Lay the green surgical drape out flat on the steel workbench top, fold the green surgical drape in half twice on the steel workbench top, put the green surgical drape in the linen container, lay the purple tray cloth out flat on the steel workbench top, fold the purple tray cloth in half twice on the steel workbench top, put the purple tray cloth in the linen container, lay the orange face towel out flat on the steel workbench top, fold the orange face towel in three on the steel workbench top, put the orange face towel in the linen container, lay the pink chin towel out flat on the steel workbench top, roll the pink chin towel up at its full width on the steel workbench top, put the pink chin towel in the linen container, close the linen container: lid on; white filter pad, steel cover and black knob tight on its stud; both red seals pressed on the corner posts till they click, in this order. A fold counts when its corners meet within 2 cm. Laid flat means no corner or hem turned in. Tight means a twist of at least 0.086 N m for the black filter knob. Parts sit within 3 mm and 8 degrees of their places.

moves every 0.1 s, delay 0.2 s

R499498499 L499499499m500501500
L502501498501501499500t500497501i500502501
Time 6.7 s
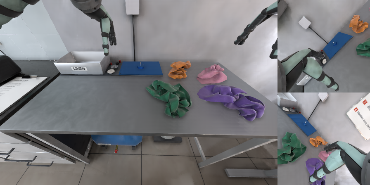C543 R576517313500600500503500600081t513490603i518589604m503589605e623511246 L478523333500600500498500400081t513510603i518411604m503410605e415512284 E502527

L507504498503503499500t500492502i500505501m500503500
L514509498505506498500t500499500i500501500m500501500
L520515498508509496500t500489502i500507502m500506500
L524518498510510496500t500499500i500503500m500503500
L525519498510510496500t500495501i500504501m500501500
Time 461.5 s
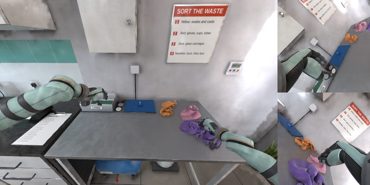C529 R600614352496583556494444582000t511539604i518542605m503541605e630591238 L453569351511596526461529412030t513482605i518439605m503440605e382556278 E501527

Rt502502499i499498499m500499499
Rt503506498i499495498m500498499
Rt503512495i499491496m500496498
Rt503513495i499490496m501495498
Rt503511496i499491497m501496498
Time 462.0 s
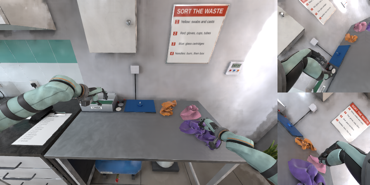C529 R600614352496583556494444582000t510539604i517542605m503542605e630591238 L453569351511596526461529412030t513482605i518439605m503440605e382556278 E501527

hold
Rt503508497i499493497m500496498
Rt503505498i500495498m500497499
Ri500495498
Rt503508497i499493497m500497498
Rt503509497m500496498
Rt503510496i499492497
hold
Rt503508497i499493497m501497498
Rt502504499i499496499m501498499
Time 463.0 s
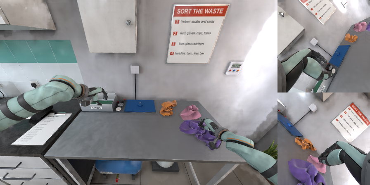C529 R600614352496583556494444582000t511540603i518542605m503542605e630591238 L453569351511596526461529412030t513482605i518439605m503440605e382556278 E501527

hold
Rt503509497i499493497m500496498
Rt503507497i499493497m500497498
hold
Rt503507497
Rt503511496i499491497m500495498
Rt503513495i499490496m500495497
Rt503511495i498491496
Rt502496501i499501500m501500500
Rt502496501m501500500
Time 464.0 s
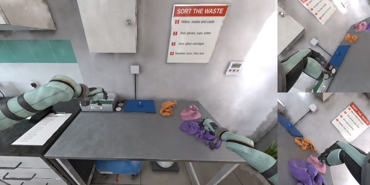C529 R600614352496583556494444582000t511541603i519540605m503542605e630591238 L453569351511596526461529412030t513482605i518439605m503440605e382556278 E501527

Rt504511496i499492497m501495498
Rt504515493i499489495m500493496
Rt504514495m500494497
Rt502499501i499500500m500498499
Rt501498501
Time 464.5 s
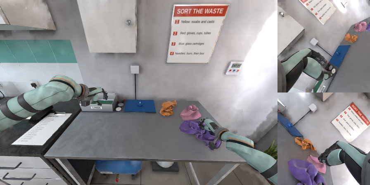C529 R600614352496583556494444582000t511542603i520538604m503542605e630591238 L453569351511596526461529412030t513482605i518439605m503440605e382556278 E501527

Rt501495501i497504501m501500500
Rt501496501
Rt502503499i499496499m501497499
Rt504513495i499490496m501494497
Rt504512495
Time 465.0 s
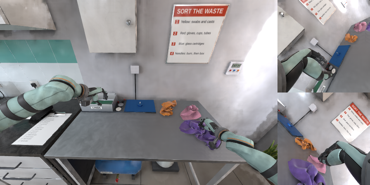C529 R600614352496583556494444582000t511540603i518541605m503543606e630591238 L453569351511596526461529412030t513482605i518439605m503440605e382556278 E501527

Rt503506498i498495498m500496498
Rt501495502i498503501m500499500
hold
hold
R503499495497501500500t502497501m500499499
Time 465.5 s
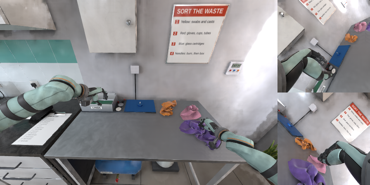C529 R600614352496583556494444582000t511541603i518540605m503542606e630591238 L453569351511596526461529412030t513482605i518439605m503440605e382556278 E501527

R506500492494501500500
R510503489490502500500t502491501i500506501m500505500
R513507486486503500500t502494501i500503500m500501499
R514512485484503500500t502489501i500506500m500506499
R515516486484503499500t502493502i500504501m500501500
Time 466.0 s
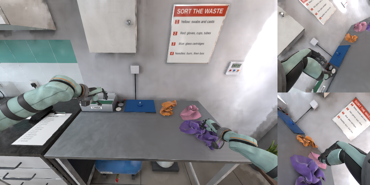C529 R603615349497587549496451587000t511541603i518541605m503544606e633586238 L453569351511596526461529412030t513482605i518439605m503440605e382556278 E501527

R515520488484504499500t502488502i500509501m500506500
R514524490484504500500t501496501i500504500m500502500
R513530491484502500500t500492500i500508500m500507500
R512535492486501500500t500489500i500512500m500511500
R508531495490501500500t500486500i500514500m500513500
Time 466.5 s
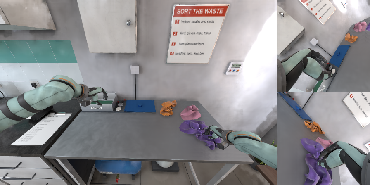C529 R611627341500598521502479598007t512529605i518549605m503549605e636574241 L453569351511596526461529412030t513482605i518439605m503440605e382556278 E501527

R502522498495500499500m500510500
R500514498498500499500
R499509499
R499505499
hold
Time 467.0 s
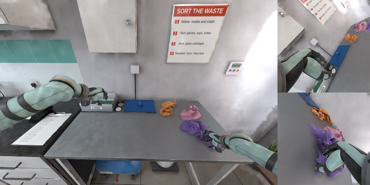C529 R615642339500600505503495600035t512516605i518563605m503563605e634579244 L453569351511596526461529412030t513482605i518439605m503440605e382556278 E501527

hold
hold
Rt500504500i499495500m500496500
Rt501508499i499496499m500497499
Rt501515497i499492499m500495499
Rt502519495i500489497m500494498
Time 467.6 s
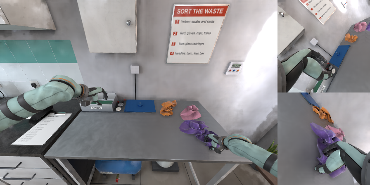C529 R615644339501600504503496600033t512516605i518562605m503562605e633580245 L453569351511596526461529412030t513482605i518439605m503440605e382556278 E501527

Rt501515496
Rt501510497i500493498m500495499
Ri500496500m500496500
Rt500504499i500496500m500496500
hold
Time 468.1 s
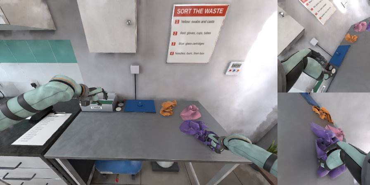C529 R615644339501600505503495600003t514536600i517550603m503554603e633580245 L453569351511596526461529412030t513482605i518439605m503440605e382556278 E501527

Rt500505499i500496499m500496499
Ri500495499
Rt500506499m500497500
Rt500506498i500494498m500497500
Rt500507498i499493498
Ri499492498m500497500
Rt500507497
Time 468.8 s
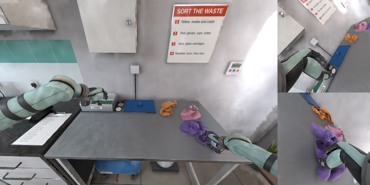C529 R615644339501600505503495600000t514537601i518549604m503549603e633580245 L453569351511596526461529412030t513482605i518439605m503440605e382556278 E501527

Rt501508497i500491497m501497499
Rt501509497
hold
Rm500498499
Ri499491497m500497499
Rt500510496
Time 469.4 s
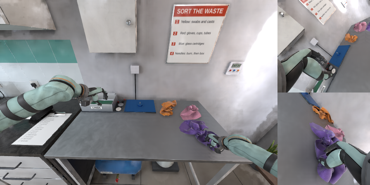C529 R615644339501600505503495600000t514537602i518549604m504547603e633580245 L453569351511596526461529412030t513482605i518439605m503440605e382556278 E501527

hold
Ri499490496
hold
R499495499
R499489499501500500500
R497481499502500500500
R495472498503500500500
